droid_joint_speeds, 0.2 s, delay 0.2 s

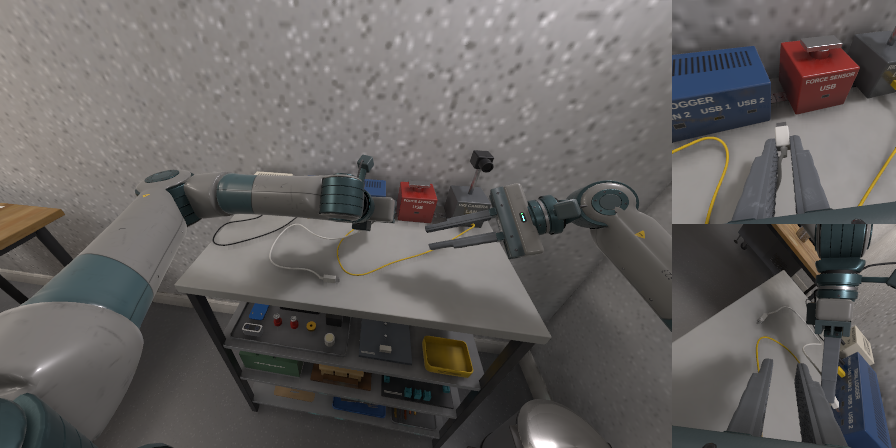R joints 61 36 -44 102 -67 70 -82, 583 -28 121, -10 90 -43, 71 37 60, 26. L joints 85 37 -82 124 -141 82 89, 684 101 73, 77 -16 -62, -6 -98 18, 15. Torso joints 562. Base. Head 20 36. Camera 138 29 452, 76 27 -60, 33 -94 0

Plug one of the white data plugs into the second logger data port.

[-0.10, 0.08, -0.03, 0.13, -0.06, -0.10, 0.12, 0.80, -0.12, -0.20, -0.21, -0.36, -0.34, 0.19, 0.06, 1.00, 0.016, 0.000, 0.000, 0.00, 0.00, 0.00]
